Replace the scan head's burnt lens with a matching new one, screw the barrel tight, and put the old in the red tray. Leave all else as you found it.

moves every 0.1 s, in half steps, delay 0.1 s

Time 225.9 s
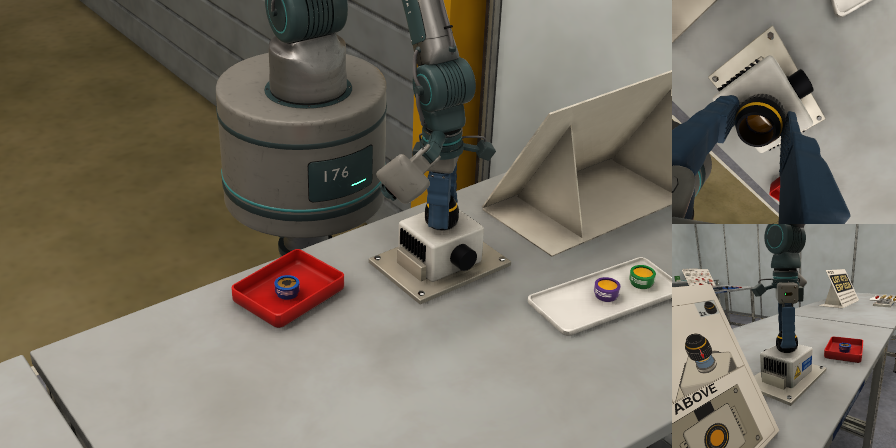C533 R538750627501600500468500405054e510609678

R479502507501534502500
R479502507501534502500
R479502507501536502500
R480502509501536502500
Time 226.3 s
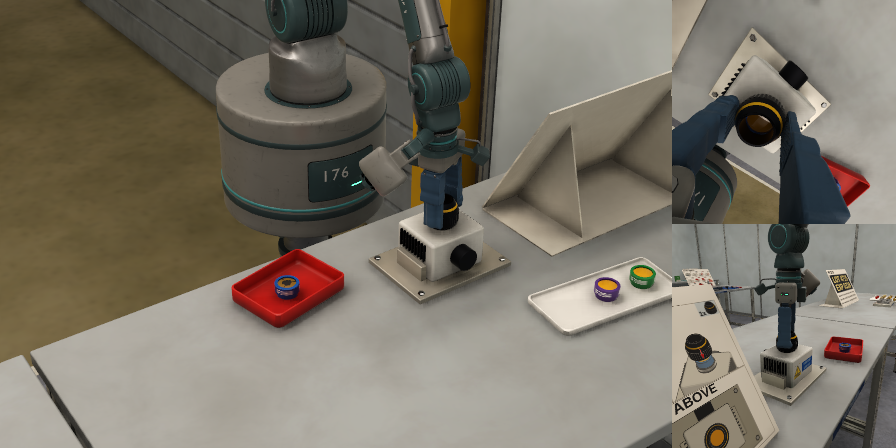C533 R536750628501600499443500418054e509609678

R482502508501532502500
R484500508501526502500
R484500508501520502500
hold
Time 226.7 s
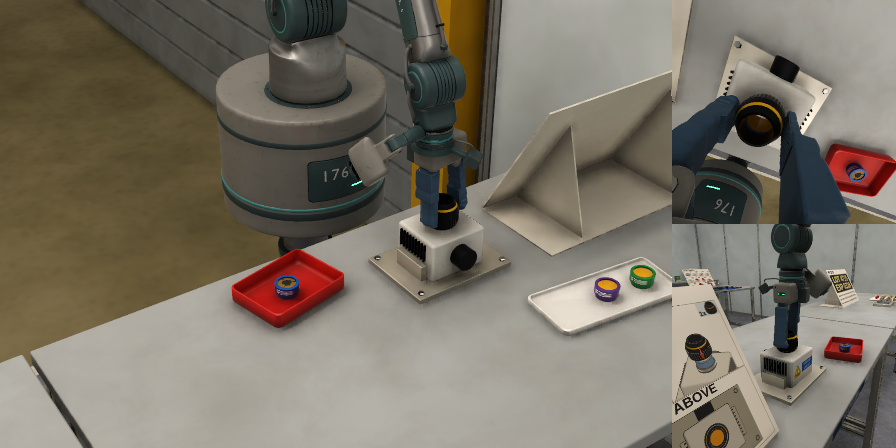C533 R535750629501600499425500434055e509608679

hold
R487500505503500501500
hold
hold
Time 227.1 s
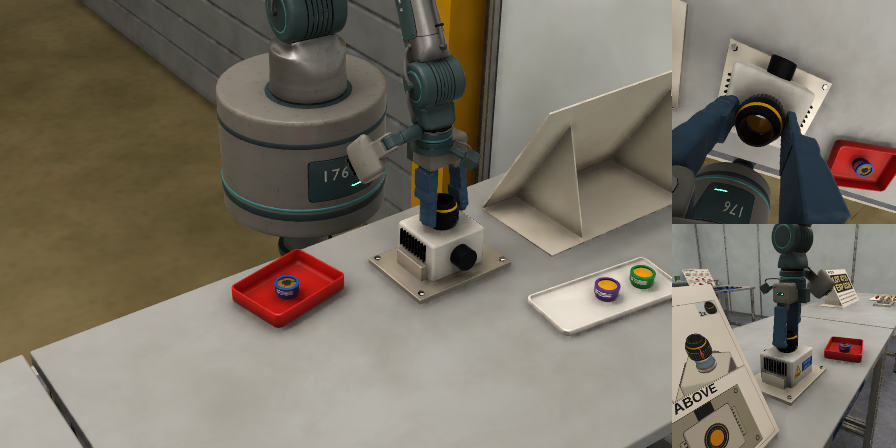C533 R535750629501600499421500438055e509608679

hold
R489498504501498502514
hold
hold
hold
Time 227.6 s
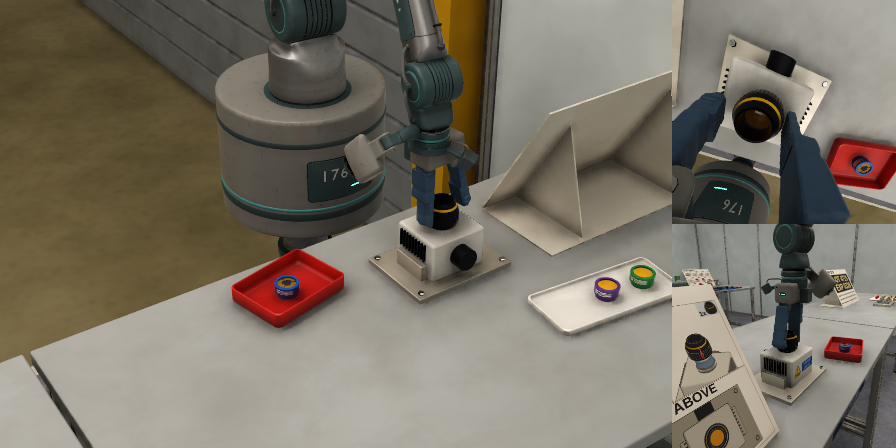C533 R533750630500600500422500438069e508608679

hold
R499498498500494500500
R498498494500484500500
R500498494500474500500
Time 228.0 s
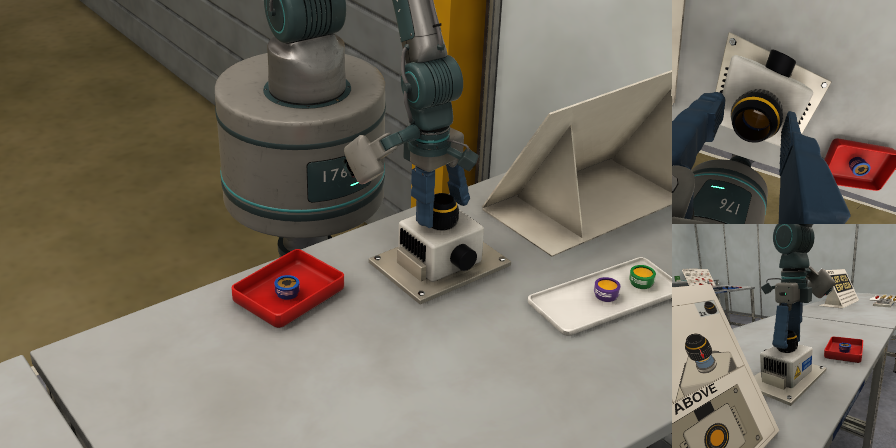C533 R533750629500600500424500435069e508608679

R504498494500468500500
R507498496500466500500
R507498496500464500500
R507498496500464500500
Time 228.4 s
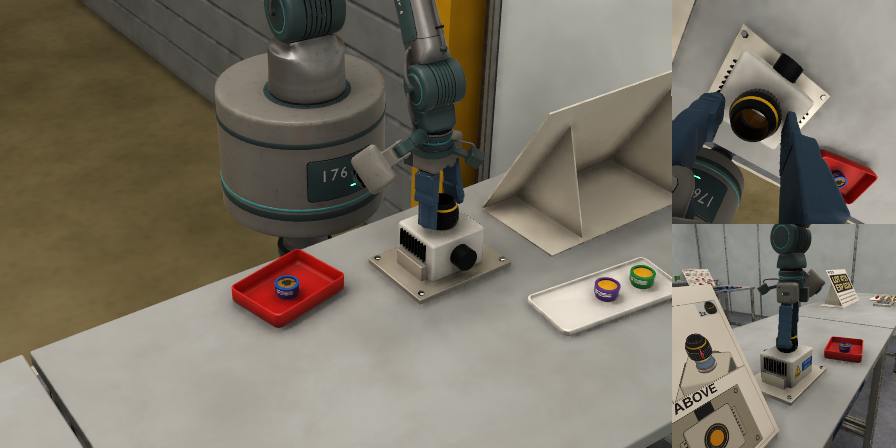C533 R535750627500600500445500416069e509609678

R507496496500464500500
R508496497500464500500
R508498497500466500500
R509498497499466498500
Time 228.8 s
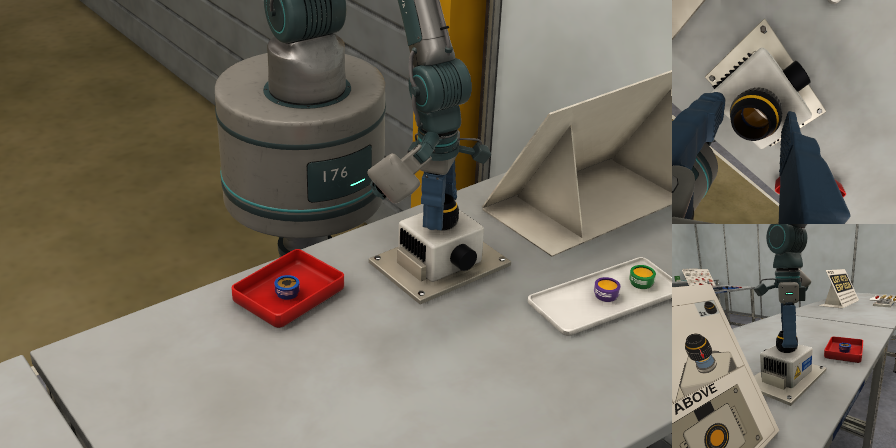C533 R537750626499600500470500405069e510610677

R509498497499464498500
R508498499500464500500
R509498501498466501500
R510498503498466501500
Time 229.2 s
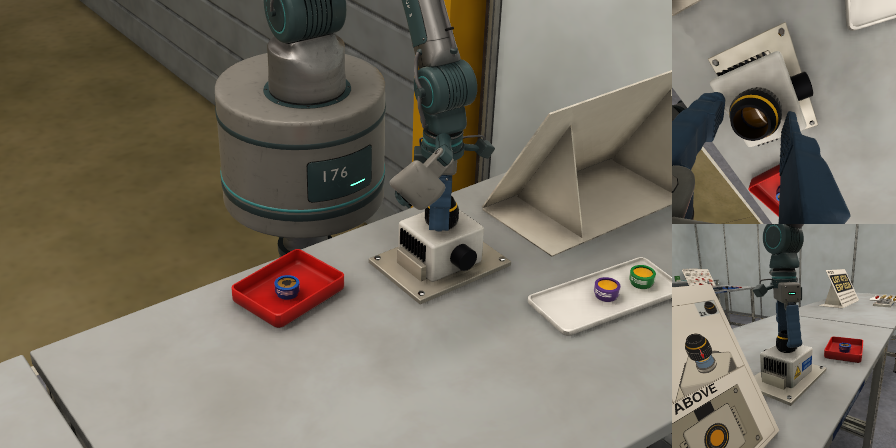C533 R539750625500600500497500400069e511610677

R510498503500464500500
R510498503500464500500
R510498503499466498500
R508498506499466498500
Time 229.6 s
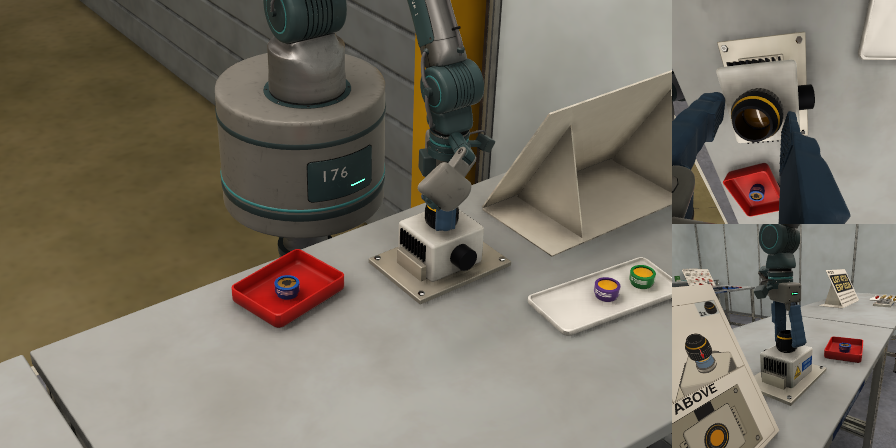C533 R541750626499600500521500402069e512611677

R508498506500464500500
R508498506500464500500
R508498506500466500500
R506498506500466500500
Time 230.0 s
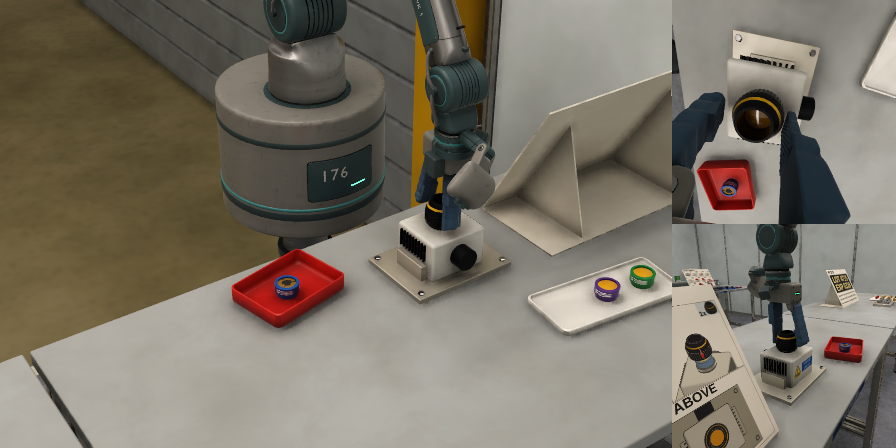C533 R543750626500600500547500412069e513611678

R507498508500464500500
R507498508500464500500
R507498508500466500500
R505498509502466499500
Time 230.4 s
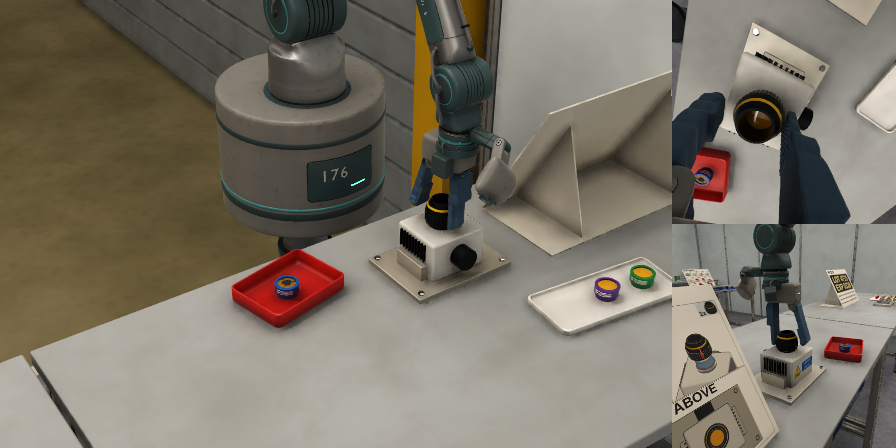C533 R545750628499600500569500428069e514611678

R506498511501464497500
R506496511499464498500
R503496509500466500500
R503498509500466500500
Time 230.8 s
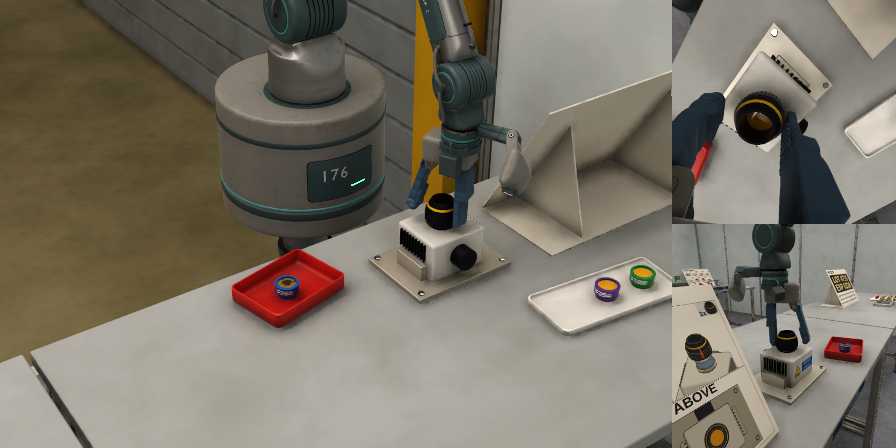C533 R546750630500600500586500449069e515610679

R504498511500464500500
R502496512500464500500
R502496512500466500500
R502498512500466500500
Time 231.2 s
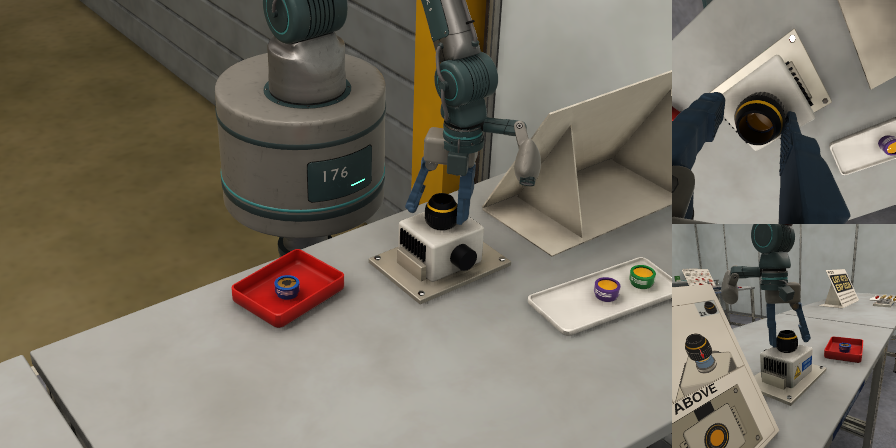C533 R547750631500600500597500474069e515610680

R500498513500464500500
R499498511500464500500
R499496511499466498500
R498498511502466499500
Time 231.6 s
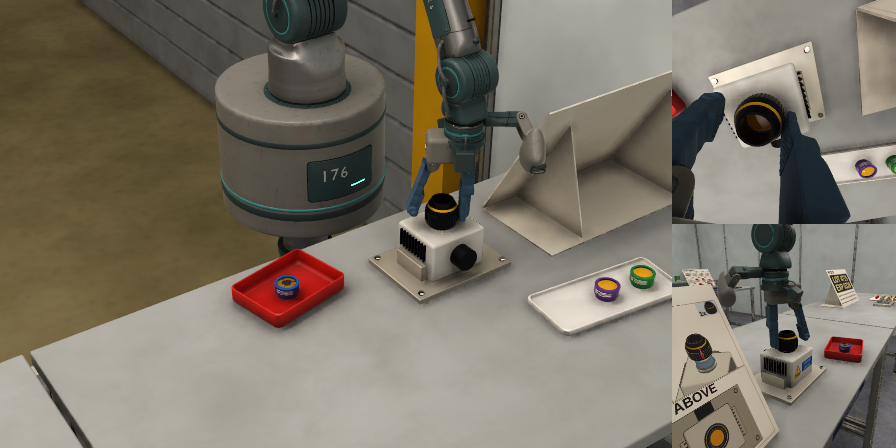C533 R547750634500600500600500502069e516609681

R496498512502464499500
R496498512500464500500
R495498510500466500496
R494498508500474500500
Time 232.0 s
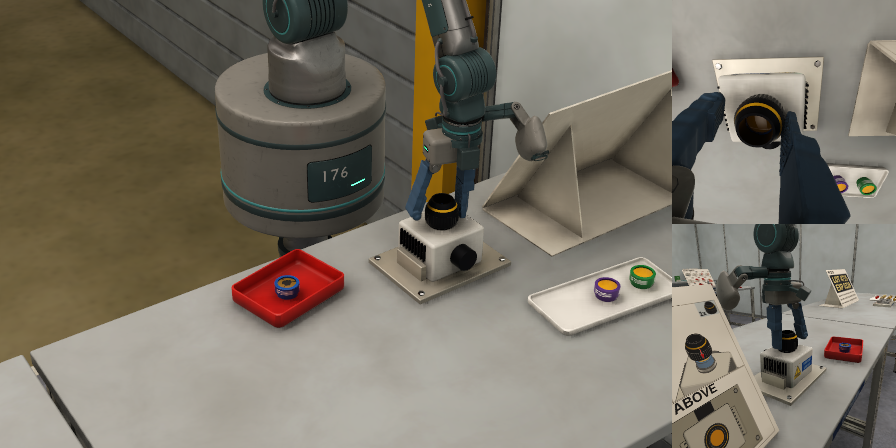C533 R547750636500600500595500532069e515608683

R493498504500482500490
R491498503500490500500
R490498501
R492498501500500500460
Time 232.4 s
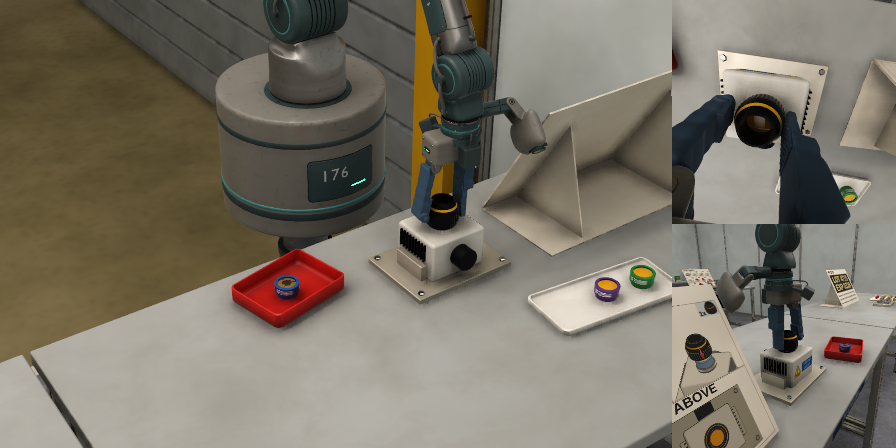C533 R546750637500600500591500541059e515608683

R491498499500502500460
R491498499500502500490
R491498499500502500490
R491498499500502500490
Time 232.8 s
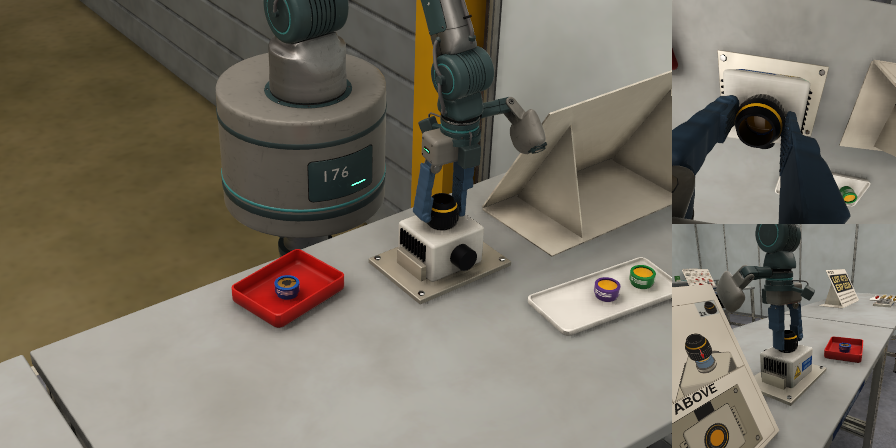C533 R546750637500600500591500541055e515608683

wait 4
R493498498500508500500
R494498496500518500500
R494498494500528500500
R493500492500534500500
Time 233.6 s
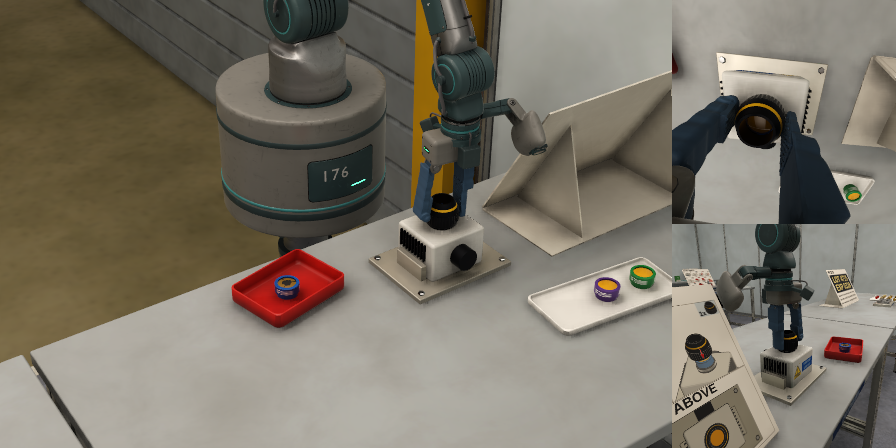C533 R547750636500600500594500535054e515608683

R492500490500536500500
R492500490500538500500
R492498490500538500500
R490498491500538500500
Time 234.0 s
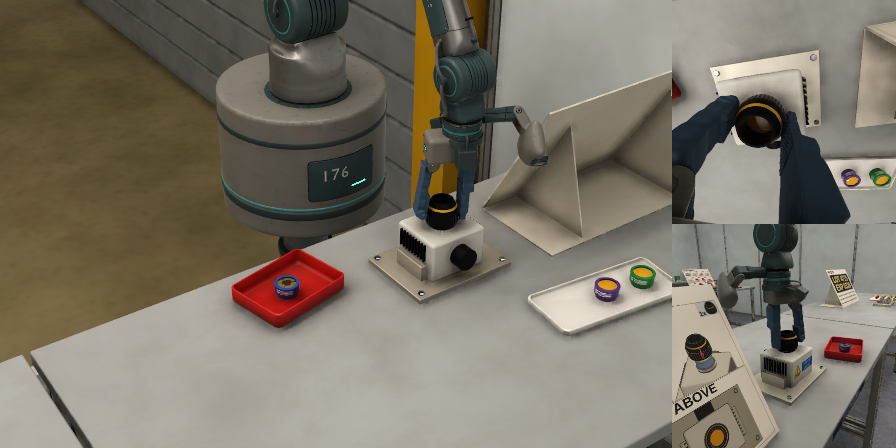C533 R547750635500600500600500510054e515609682

R490498491500536500500
R488498489500536500500
R488498489500538500500
R486498490500536500500
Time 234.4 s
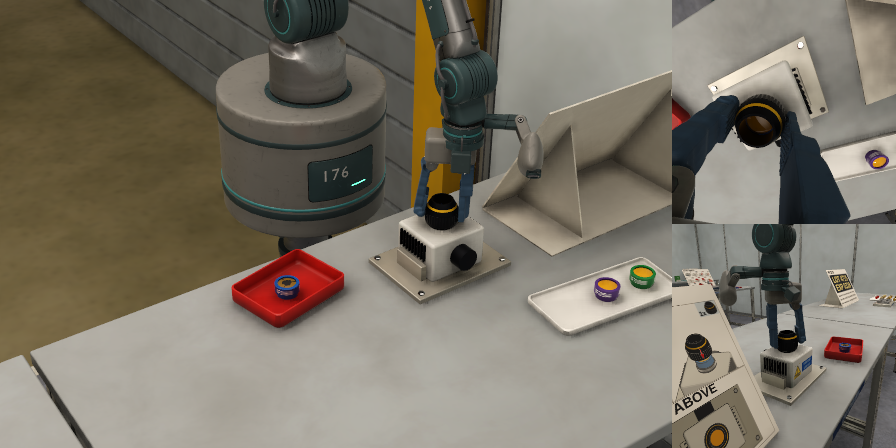C533 R547750633500600500598500482054e515609681

R486498490500536500500
R486498490500536500500
R484500491500536500500
R484500491500536500500
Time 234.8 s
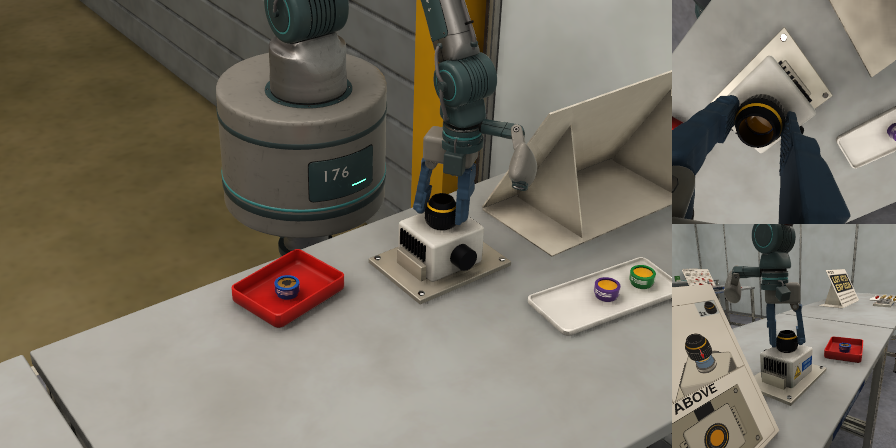C533 R547750631500600500590500456054e515610680

R482500491500534500500
R483500493500534500500
R481500494500536500500
R481500494498536501500
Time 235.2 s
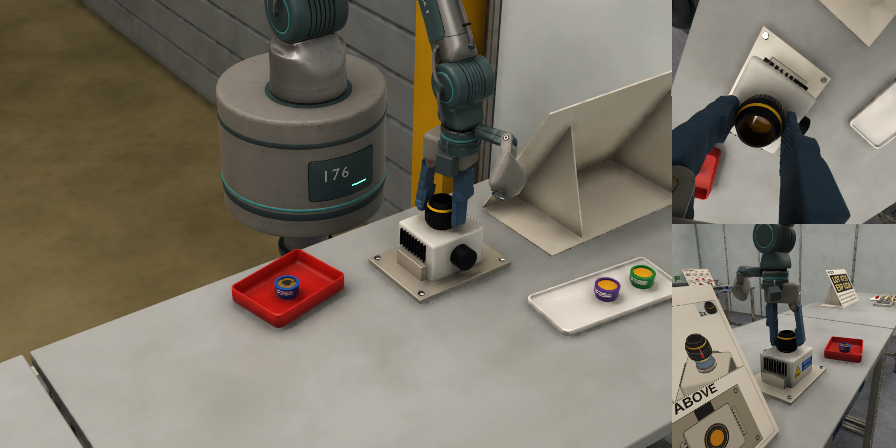C533 R546750629500600500574500433054e514610679

R481500494498534501500
R479500495499534503500
R479500495499534503500
R478500497500534500500
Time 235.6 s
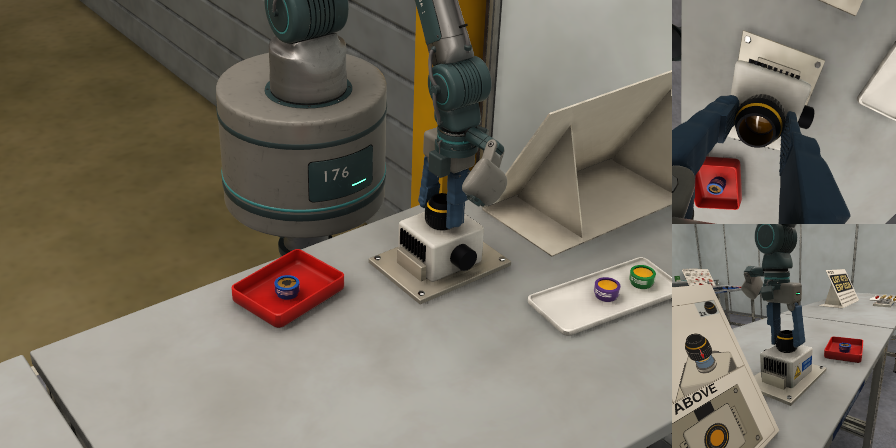C533 R544750628501600500550500413054e513610678

R478500497500534500500
R478500497499534503500
R478502499499534503500
R477502500499534503500
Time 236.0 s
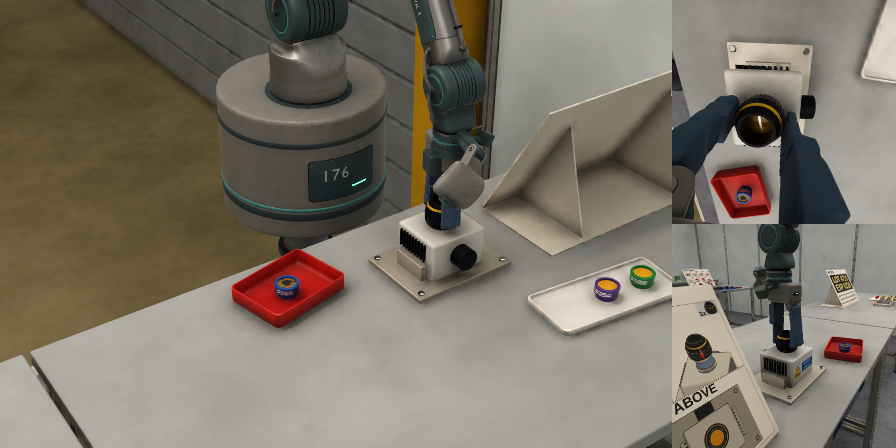C533 R543750627501600500528500404055e512610678

R477502500501534502500
R477500501501532502500
R477500501501532502500
R477500501501534502500
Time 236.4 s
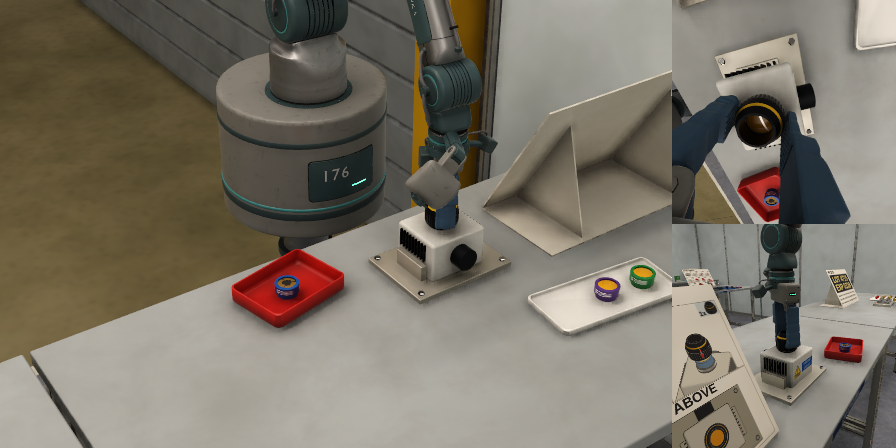C533 R541750627501600500501500400055e511610678

R475500502501534502500
R476502504501534502500
R476502504501534502500
R477502506501534504500
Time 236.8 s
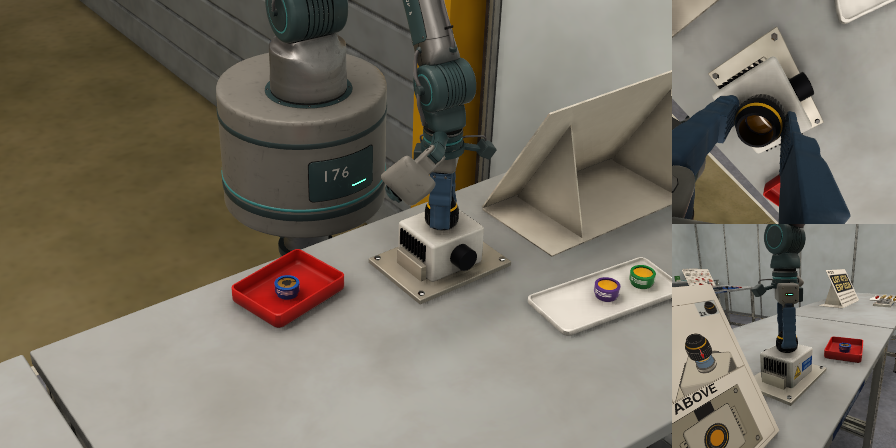C533 R539750627501600499473500404055e510609678

R477502506501532504500
R477502506501532502500
R477502508501534502500
R477502508501534502500
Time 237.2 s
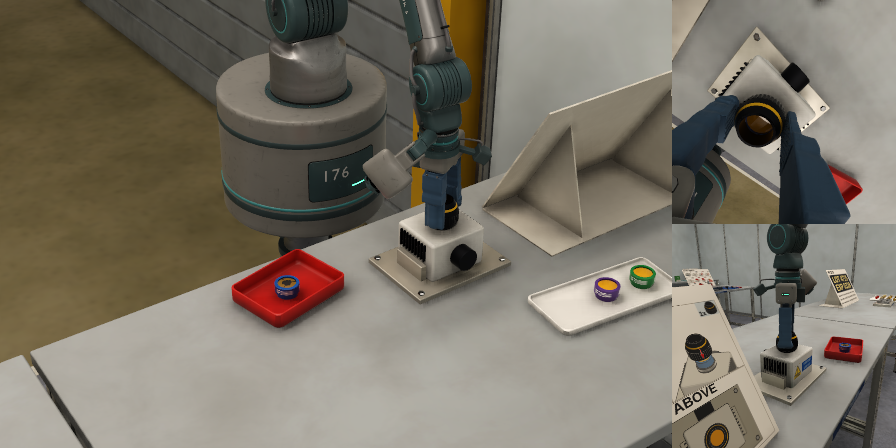C533 R537750628501600499446500416055e509609678

R478502510501534504500
R478502510501532504500
R480502509501526502500
R482502508501520502500
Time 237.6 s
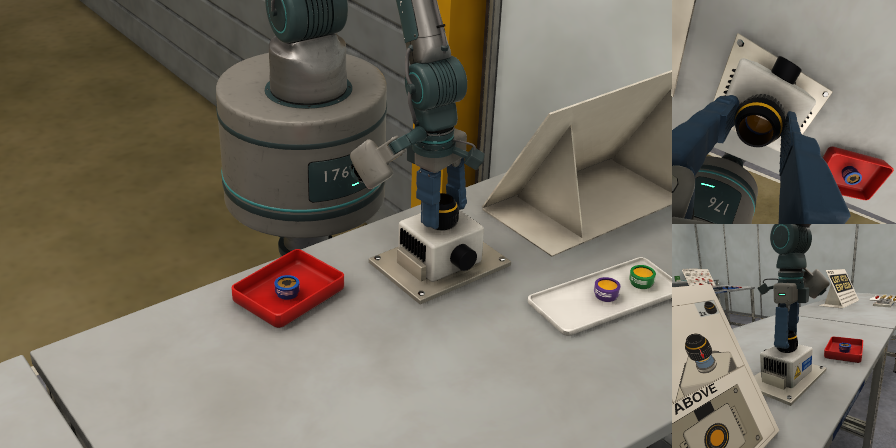C533 R535750629501600499428500431055e509608679

hold
hold
hold
hold
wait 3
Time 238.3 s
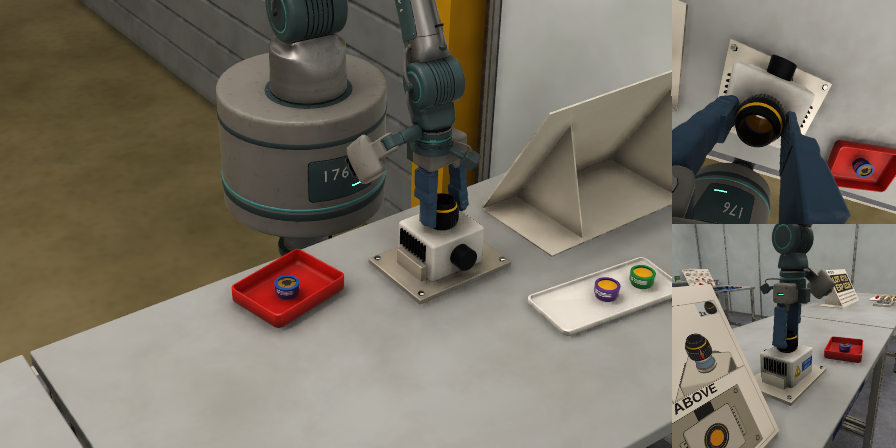C533 R535750629501600499421500438055e509608679

hold
R486500503
R487498500503498501515
R487496500503500501513
R487496500501500502500
hold
R503500501500498500500
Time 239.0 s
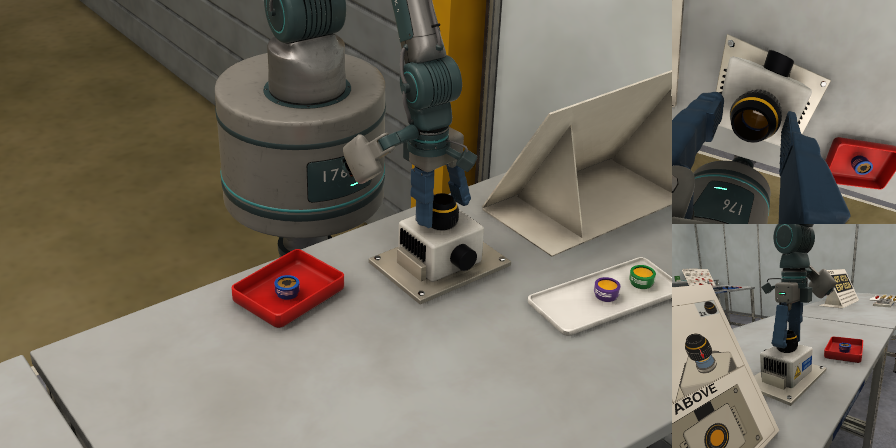C533 R533750629500600500421500438070e508608679

R502500499500492500500
R499498496500484500500
R500496494500474500500
R502498495500468500500
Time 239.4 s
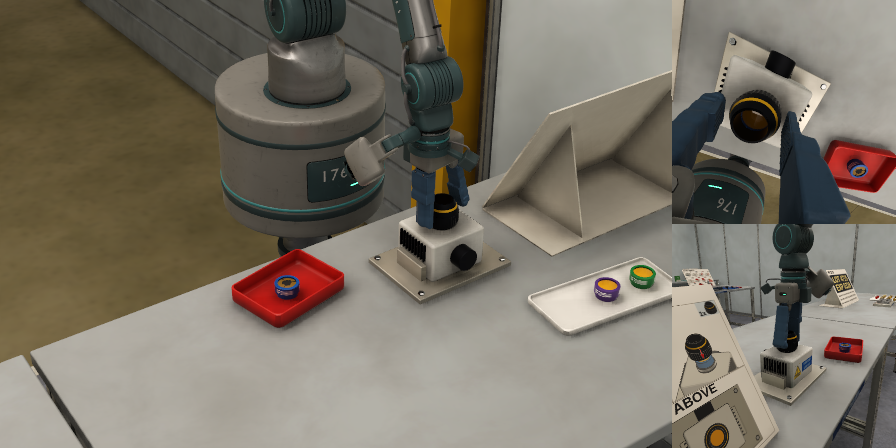C533 R533750628500600500426500433068e508608678

R505498496500466500500
R507498496500464500500
R507498496500464500500
R507498496500466500500
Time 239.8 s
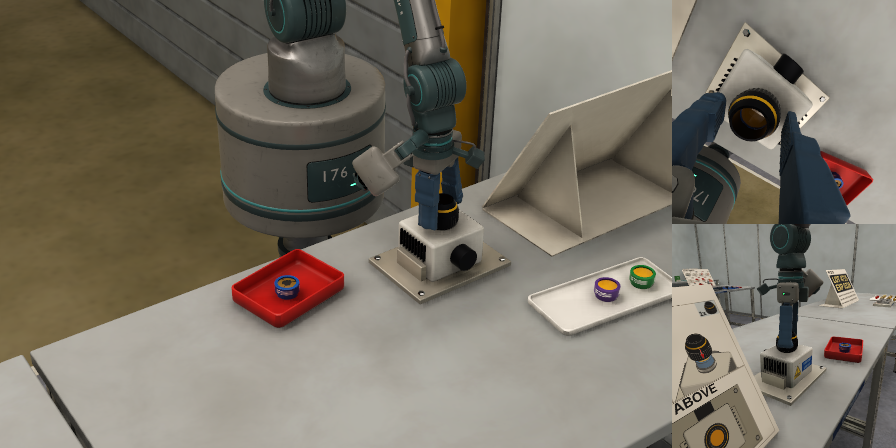C533 R535750627500600500446500416068e509609678

R509496495498466501500
R509498497497464499500
R510498499499464498500
R508498499500464500500
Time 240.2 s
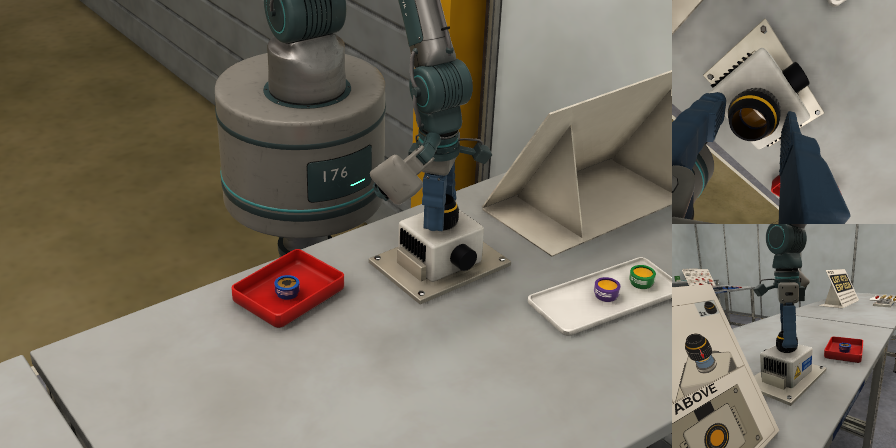C533 R537750626500600500474500404068e510610677

R508498499500466500500
R509498501500466500500
R510498503500464500500
R510498503500464500500
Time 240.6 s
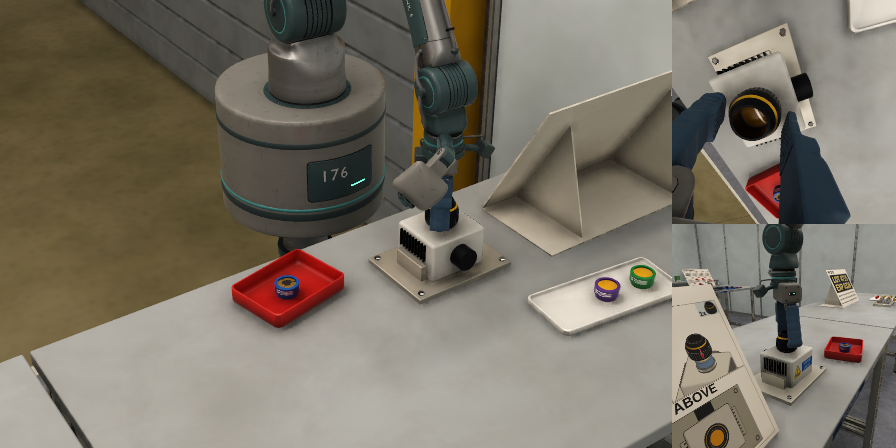C533 R539750625500600500501500400068e512611677

R510498503500466500500
R510498503499466498500
R510498503499464498500
R508498506500464500500
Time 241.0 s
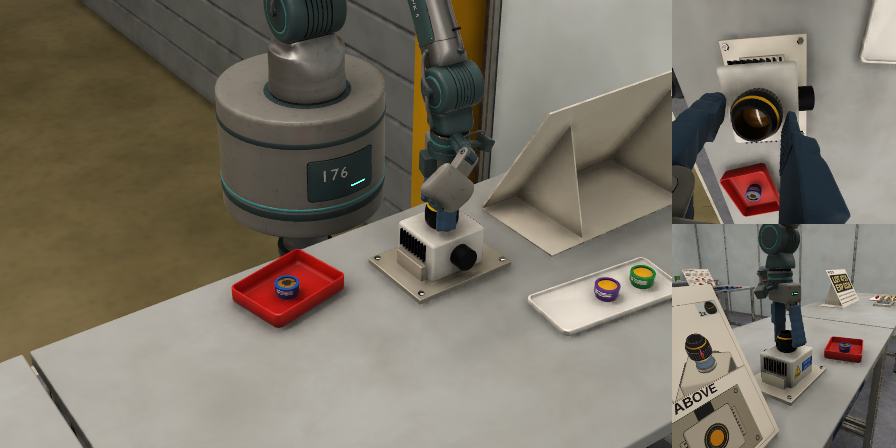C533 R541750625500600500524500403068e512611677

R508498506500466500500
R508498506500466500500
R508496506500464500500
R507496508500464500500
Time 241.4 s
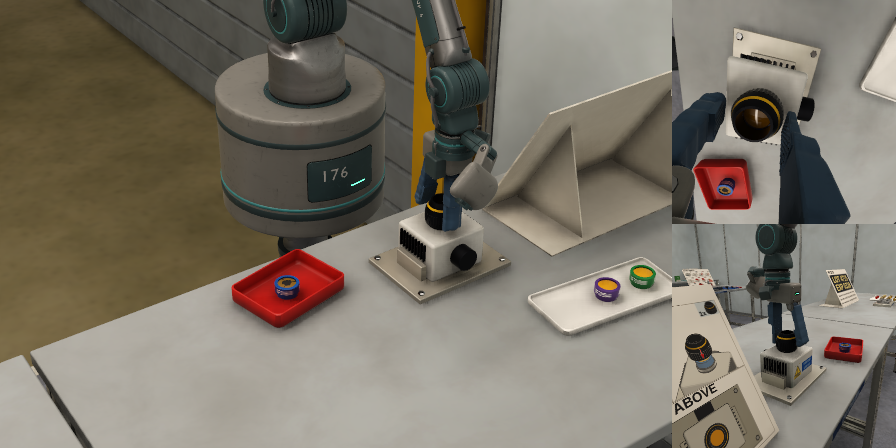C533 R543750626500600500550500413068e514611677

R507498508500466500500
R505498509499466498500
R505498509499464498500
R506498511500464500500
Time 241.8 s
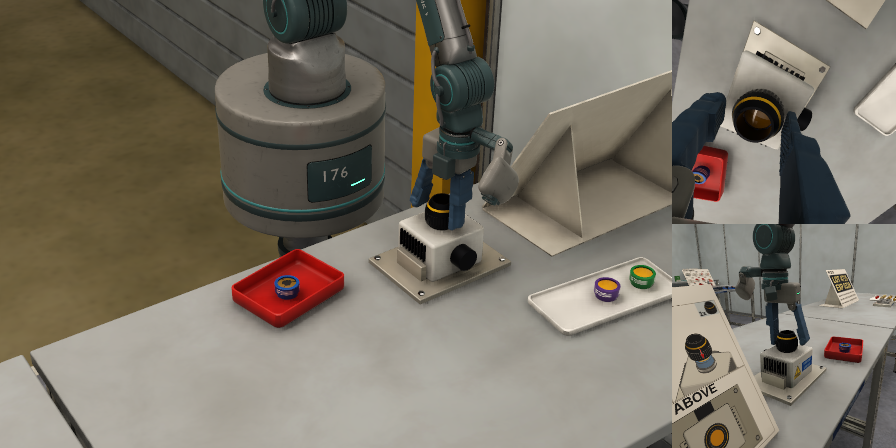C533 R545750627500600500571500430068e514611678

R506498511500466500500
R505498509500466500500
R503498509500464500500
R502498512502464499500
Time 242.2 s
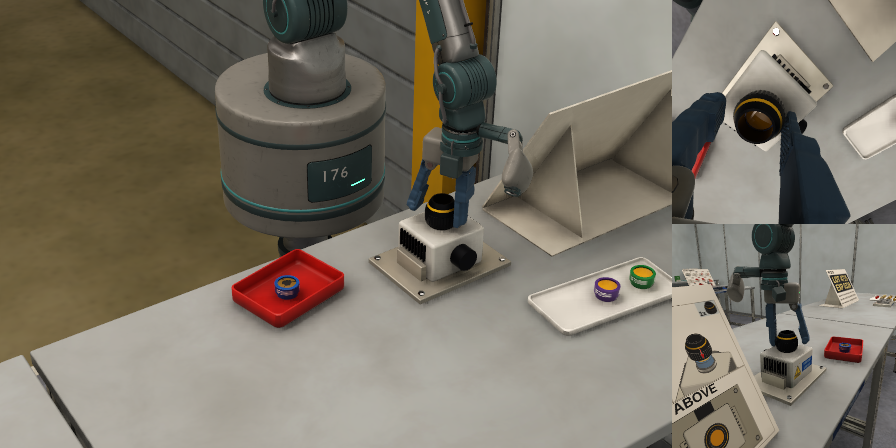C533 R546750629500600499588500452068e515610679

R502498512502466499500
R502498512500466500500
R502498512500464500500
R502496512500464500500
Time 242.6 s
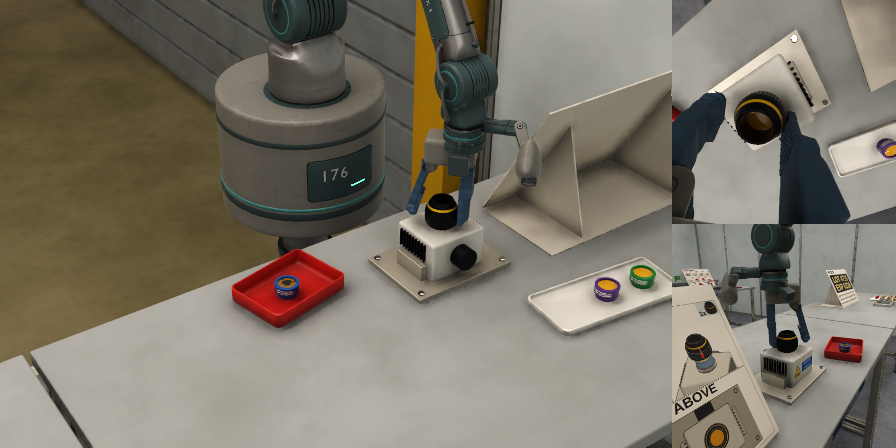C533 R547751631500600500597500477068e516610680

R499496511499466498500
R498498511499466498500
R498498511500466500500
R498498511500464500500
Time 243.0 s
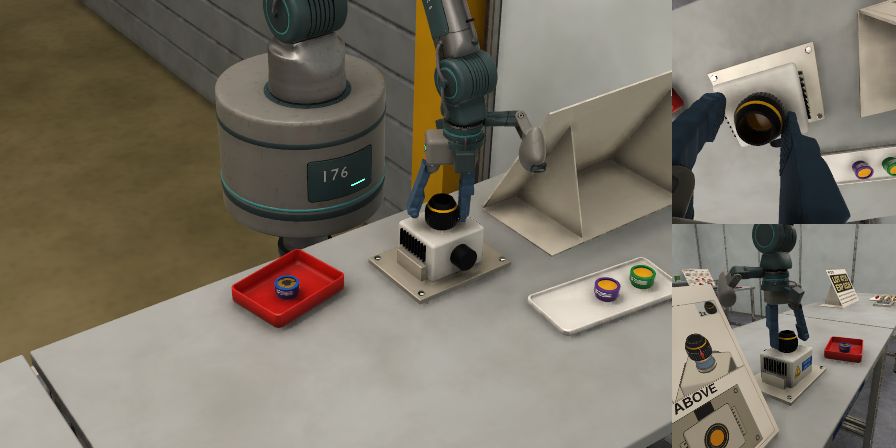C533 R547750634500600500600500508068e516609682

R496498512500464500500
R495496510500466500497
R492496509500474500500
R491498505502482499491
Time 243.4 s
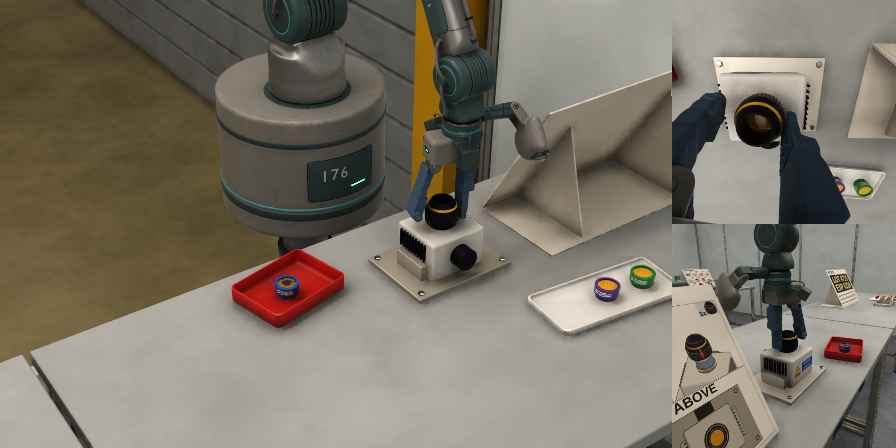C533 R547750636500600500595500532068e515608682

R491498503503490501500
hold
R491498499500500500460
R491498499500502500460
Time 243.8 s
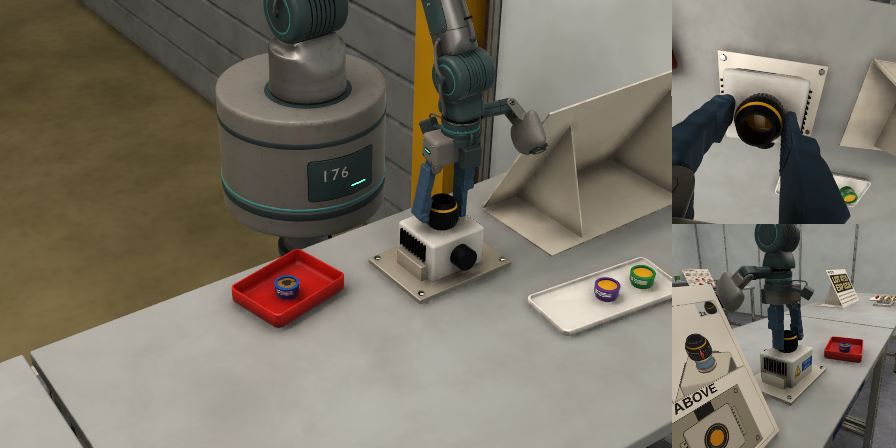C533 R547750636500600500591500541056e515608683

R491498499500502500490
R491498499500500500490
R491498499500500500490
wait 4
R493498498500510500500
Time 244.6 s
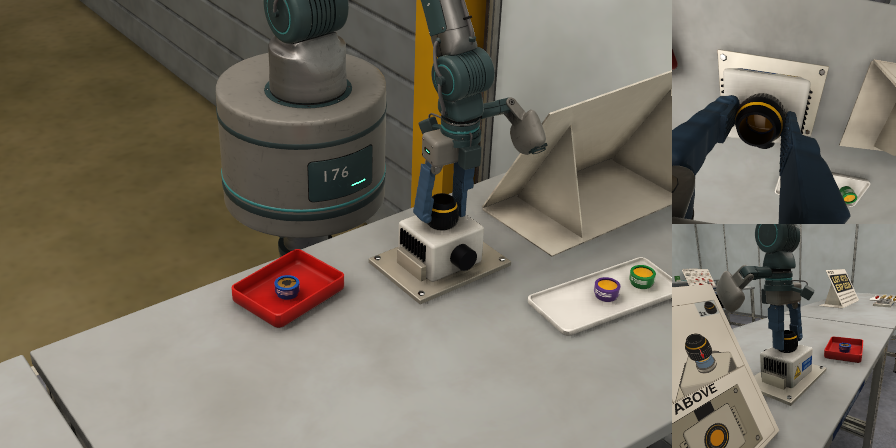C533 R547750636500600500591500541054e515608682

R492500496500518500500
R494500494500526500500
R493500492500534500500
R492500490500538500500
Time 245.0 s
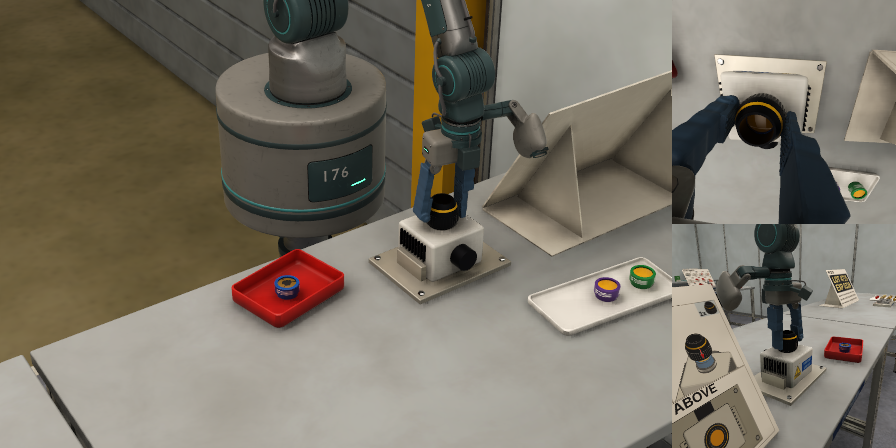C533 R547750636500600500595500530054e515609682

R492500490500538500500
R490500491500538500500
R490500491500536500500
R490500491500536500500
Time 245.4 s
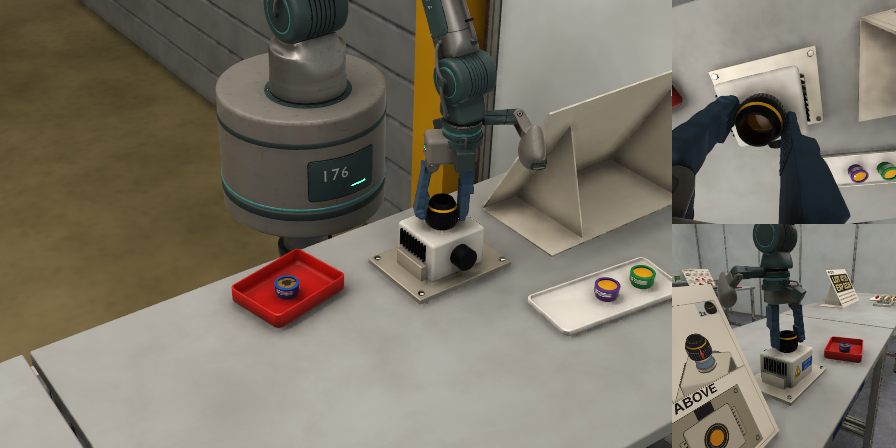C533 R547750634500600500600500499054e515609681

R490500491500536500500
R489500491500536500500
R488500489500536500500
R488500489500538500500
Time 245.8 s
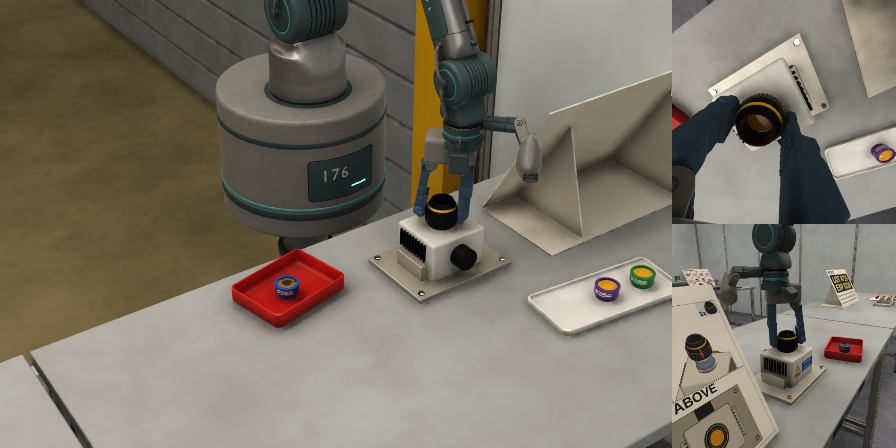C533 R547750632500600500597500476054e515610680

R486500490500536500500
R486500490500536500500
R484500491498536501500
R484500491499536503500
